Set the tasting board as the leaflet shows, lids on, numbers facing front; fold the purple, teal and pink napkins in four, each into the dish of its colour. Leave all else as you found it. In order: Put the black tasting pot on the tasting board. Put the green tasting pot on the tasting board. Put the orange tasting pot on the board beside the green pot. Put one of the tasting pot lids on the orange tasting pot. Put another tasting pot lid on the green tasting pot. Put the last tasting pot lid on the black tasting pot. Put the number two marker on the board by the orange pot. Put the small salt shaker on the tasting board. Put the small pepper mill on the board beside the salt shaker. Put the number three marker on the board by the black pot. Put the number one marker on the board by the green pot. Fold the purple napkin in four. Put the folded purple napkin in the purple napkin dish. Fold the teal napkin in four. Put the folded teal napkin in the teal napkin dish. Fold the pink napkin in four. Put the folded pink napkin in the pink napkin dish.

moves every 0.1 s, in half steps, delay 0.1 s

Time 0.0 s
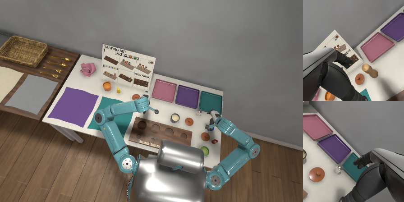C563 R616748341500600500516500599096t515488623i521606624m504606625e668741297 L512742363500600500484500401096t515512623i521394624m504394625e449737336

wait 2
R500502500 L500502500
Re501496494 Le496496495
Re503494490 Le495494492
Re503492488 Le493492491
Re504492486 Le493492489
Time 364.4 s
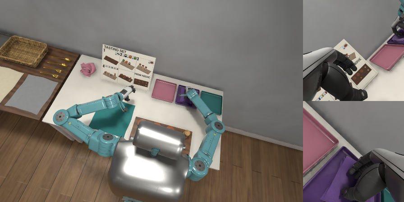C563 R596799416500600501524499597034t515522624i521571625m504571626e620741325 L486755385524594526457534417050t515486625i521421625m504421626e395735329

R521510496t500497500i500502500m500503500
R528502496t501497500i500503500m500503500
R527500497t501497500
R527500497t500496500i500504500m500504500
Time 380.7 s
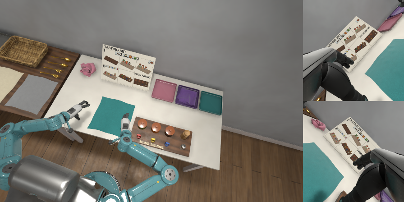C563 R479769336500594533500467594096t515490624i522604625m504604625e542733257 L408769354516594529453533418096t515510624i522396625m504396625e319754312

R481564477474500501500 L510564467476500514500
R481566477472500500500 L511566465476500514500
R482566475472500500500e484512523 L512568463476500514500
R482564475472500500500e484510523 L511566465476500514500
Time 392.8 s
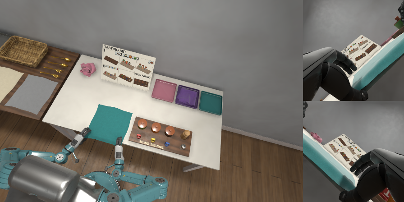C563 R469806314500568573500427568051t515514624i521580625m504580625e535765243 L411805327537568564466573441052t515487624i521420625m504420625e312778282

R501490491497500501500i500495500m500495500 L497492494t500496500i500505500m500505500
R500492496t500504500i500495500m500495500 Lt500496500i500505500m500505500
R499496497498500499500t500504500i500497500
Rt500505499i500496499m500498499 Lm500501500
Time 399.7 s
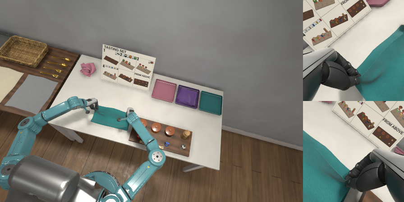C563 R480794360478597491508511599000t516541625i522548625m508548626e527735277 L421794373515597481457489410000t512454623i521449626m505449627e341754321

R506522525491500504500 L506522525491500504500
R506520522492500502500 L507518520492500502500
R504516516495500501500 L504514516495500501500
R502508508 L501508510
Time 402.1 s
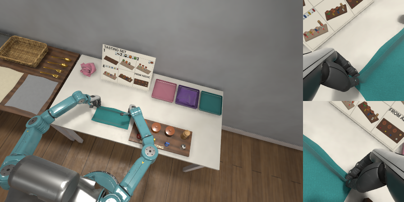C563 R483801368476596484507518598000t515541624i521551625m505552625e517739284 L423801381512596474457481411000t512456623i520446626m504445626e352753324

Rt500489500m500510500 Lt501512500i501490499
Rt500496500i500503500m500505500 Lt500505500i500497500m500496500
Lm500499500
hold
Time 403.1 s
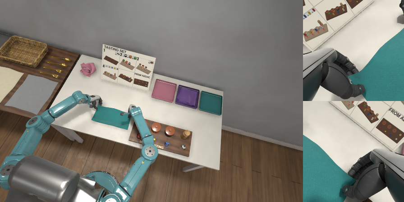C563 R483801368476596484507518598026t515526624i521567626m504568625e517739284 L423801382512596474457481411026t515474625i521433626m504432625e353753324

R509500528 L509500528
R509498528 L508496530
R507492527501500498500 L506490529503498499500
R505474519506500497500e496480507 L497474521508498498500
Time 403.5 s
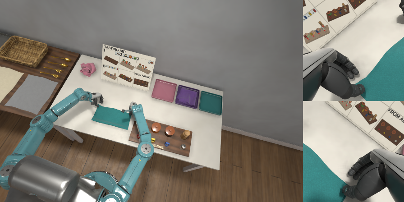C563 R485801374476596484507519598026t515526624i521567626m504568625e511739288 L424801388512596474457481412026t515474625i521433626m504432625e359751325

R504454509512500495500 L487456513514500496500
R502444504515502495500 L482444508515500497500
R501444503515502497500 L483444506514500496500e459482503
R500456500511500497500 L486456504511500497500
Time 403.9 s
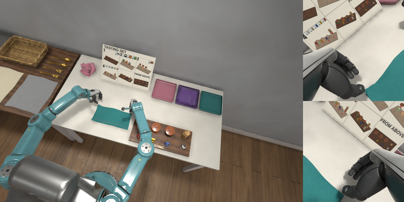C563 R485793377479597490508511599026t515526624i521567626m504568625e513735288 L422793391514597481458489410026t515474625i521433626m504432625e355749326

R500472500508500498500 L492472502506500497500
R500488500 L497488501
R502496501 L499496502
hold
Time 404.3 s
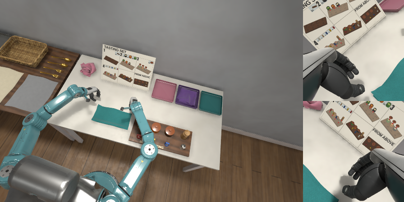C563 R485786378480598497508505600026t515526624i521567626m504568625e516732286 L420786392516598487458495410026t515474625i521433626m504432625e350746326

hold
hold
R497500498500496500500 L497498498502500501500
R493500496500492500500t500499500i500501500m500501500 L495494497
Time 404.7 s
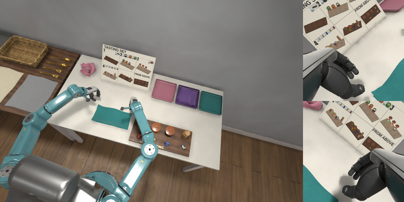C563 R485786378480598497508505600026t515526624i521567626m504568625e516732286 L420786392516598487458495410026t515474625i521433626m504432625e351746326

R487500495501486498500 L487488495504500500500
R481498493502478497500t500498500i500502500m500502500 L483482493504500500500
R474496489503472495500 L477478488506500501500
R472496488505468496500t500498500i500502500m500502500 L475472487509500501500
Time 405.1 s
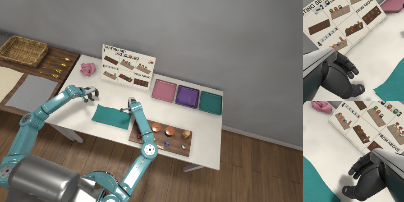C563 R482785376482598496495504600029t515525624i521569626m504569625e516732286 L417783391516598490458497409026t515474625i521433626m504432625e347746325

R470498487505464496500 L473470486509500501500
R469496486503462495500t500498500i500502500m500502500 L472470488509498501500
R469496486503464495500 L470472487509498501500
R469496486505464496500t500498500i500502500m500502500 L471472485509500501500
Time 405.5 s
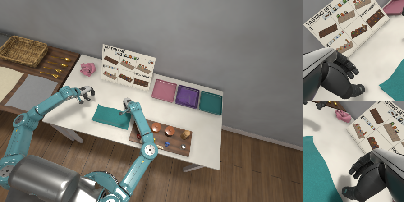C563 R476785373487599495470501595033t515523624i521571626m504571625e516733286 L412776389515599497459504409026t515474625i521433626m504432625e339745324

R469498486505464496500t500498500 L471470485508500502500
R469500486503464495500t500497500i500502500m500502500 L471468485506500501500
R468502488503464495500e485500510 L471468485509500501500
R468504488505464496500t500498500i500502499m500502500 L470468484510500499500t500501500i500499500m500499500
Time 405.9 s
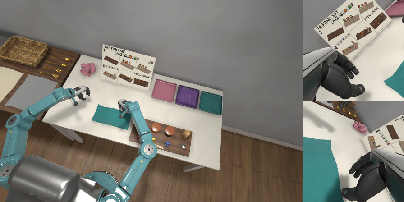C563 R470784370492600495446500584037t515521624i521573626m504573625e514735287 L406770386514599504459509409026t515474625i521433626m504432625e331744322

R470506487504464498500i500502499 L471468483510502499500
R469508486504464498500t500498500i500502500 L472468484510502499500t500502500i500498500m500498500
R468512488504464498500m500501500 L474470485509502496500t500503500i500497500m500497500
R469516489504464498500m500501500 L473470482509504496500t500502500i500498500m500498500
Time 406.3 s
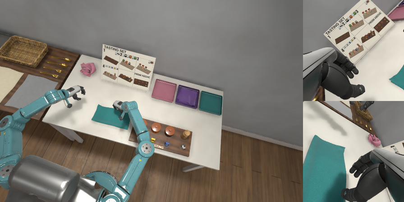C563 R463786368496600497426499567041t515519624i521575625m504575625e511736289 L400763382515598511458517411029t515475625i521431626m504431625e324743319

R468522488502464497500 L473468482510504494500t500505500i500495500m500495500
R469524486504462498500t500499500i500501500m500501500 L474468480510506494500t500502500i500499500m500499500
R470528487503464499500 L474468480510506494500t500506500i500494500m500494500
R471526490503466499500m500501500 L473468482512506495500t500501500i500499500m500499500
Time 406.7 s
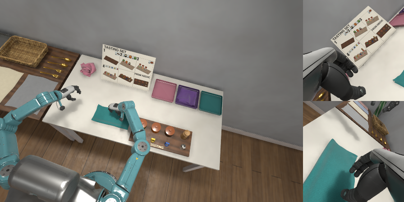C563 R457790365498600499410499544043t515518624i521576625m504576625e505739291 L394756379520596518456525414036t515479625i521428626m504427625e316741314

R473524491503468499500 L475472483510504494500t500506500i500494500m500494500
R479520492504474498500 L480478486508504495500t500501500i500499500m500499500
R485514494501482498500 L487484490505502496500t500505500i500496500m500496500
R490508497500490500500 L492490493504502498500
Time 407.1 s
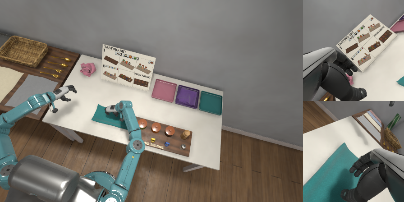C563 R452795363499600500403499525044t515518624i521576625m504576625e498742293 L390751376524594525454533417045t515483625i521423626m504423625e309739309

R496504500500496500500 L497496498
R500502500
hold
hold
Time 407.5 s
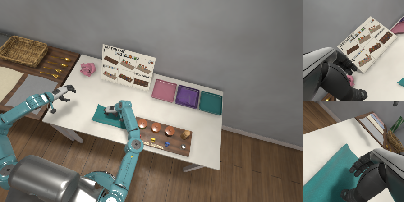C563 R451796363499600500402499521044t515518624i521576625m504576625e496742294 L389750375524594526454534418050t515486625i521421626m504421625e307739308

R500506500
R500514500
R500524500
R500530500
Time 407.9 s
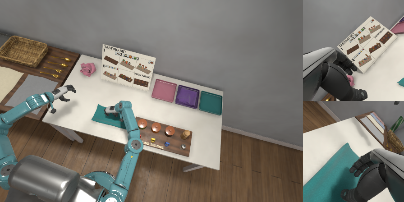C563 R451798363499600500402499522044t515518624i521576625m504576625e496743294 L389750375524594525454534418050t515486625i521421626m504421625e307739308

R500528500
R500522500
R500516500
R500512500
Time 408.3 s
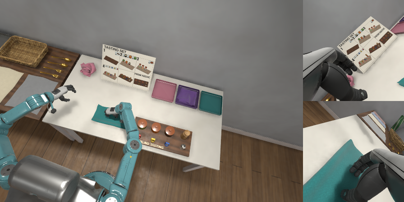C563 R451803363499600500402499521044t515518624i521576625m504576625e494746293 L389750375524594525454534418050t515486625i521421626m504421625e307739308

hold
Rt501499500
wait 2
Rt501502500i500499500
Rt501508500i500495500m500498500
Rt501514498i500491498m500496499 L500500500
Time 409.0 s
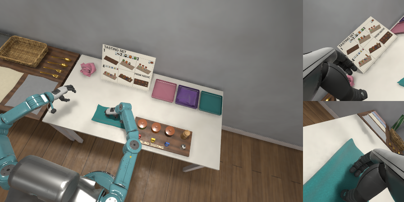C563 R451804363499600500402499522044t515518624i521576625m504576625e493746293 L389750375524594525454534418050t515486625i521421626m504421625e307739308

Rt501515497i499490498m500495499
R500504500t501517496i499489498m500493499
Rt501511498m500494499
Rt501512497i500491498m500493499
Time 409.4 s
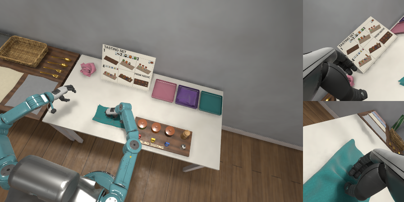C563 R451804363499600500402499522018t516535621i520564623m504570624e493746293 L389750375524594525454534418050t515486625i521421626m504421625e307739308

Rt500507499m500494500
Rt500507499i500493499m500494500
Rt500503500i500496500
Rt500506498i500494499m500495499
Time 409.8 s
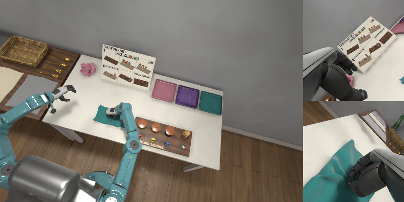C563 R451804363499600500402499522003t516543620i521558623m504563624e493746293 L389750375524594525454534418050t515486625i521421626m504421625e307739308

Rt500505499
Rt501508497i500492498m500495499
hold
Rt501510496i499491497m500495499
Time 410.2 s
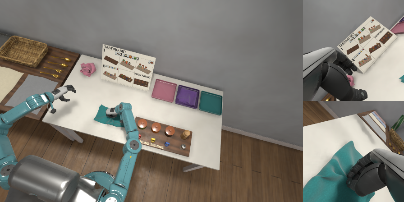C563 R451804363499600500402499522000t516544620i521557623m504560623e493746293 L389750375524594525454534418050t515486625i521421626m504421625e307739308

Rt501511496i499490497m500495499
hold
Ri500489496m501495498
Rt501512495m501495498
Rt501513495i500489495
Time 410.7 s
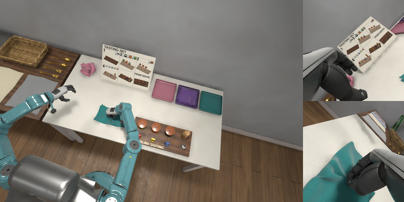C563 R451804363499600500402499522000t517544621i521555624m504557624e493746293 L389750375524594525454534418050t515486625i521421626m504421625e307739308

Rm500494498
Ri499489496
hold
Ri499490496
Rt501513495i499490496m500494498
Rt501514494
Ri499489496m500494497
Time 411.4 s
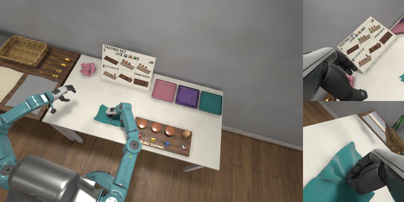C563 R451804363499600500402499522000t516545621i521553624m504557624e493746293 L389750375524594525454534418050t515486625i521421626m504421625e307739308

Rm501493497
Rt502513494
Ri499489495
hold
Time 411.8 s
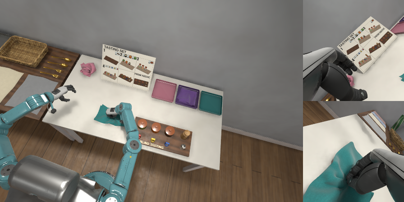C563 R451804363499600500402499522000t516546621i522553624m504555624e493746293 L389750375524594525454534418050t515486625i521421626m504421625e307739308

hold
R500496500
R500490500
R500486500
R500482500t502514494e508484502
R500482500
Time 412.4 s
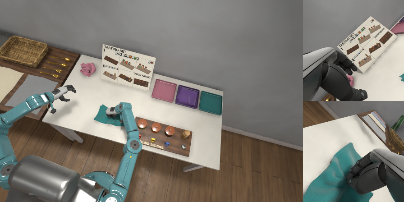C563 R451803363499600500402499522000t516546621i522553624m504555624e494746293 L389750375524594525454534418050t515486625i521421626m504421625e307739308

R500482500
R500482500
R500482500m500493497
R498484499
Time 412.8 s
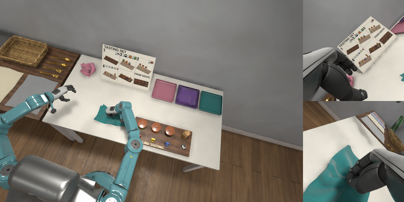C563 R451799363499600500402499522000t516546621i522553624m504556625e495743294 L389750375524594525454534418050t515486625i521421626m504421625e307739308

R500486500
hold
hold
R500500500
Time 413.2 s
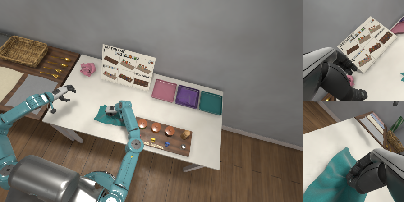C563 R451796363499600500402499522000t515546621i522553624m504555625e496742294 L389750375524594525454534418050t515486625i521421626m504421625e307739308

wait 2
R500506500
R500514500
R500520500
R500522500
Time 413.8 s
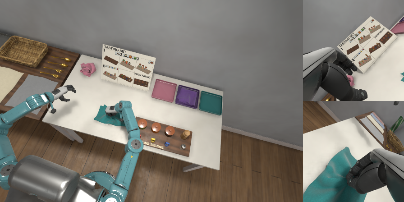C563 R451797363499600500402499522000t515546621i522553624m504555625e496742294 L389750375524594525454534418050t515486625i521421626m504421625e307739308

R498524499
R500524500
R500520500
R500516500
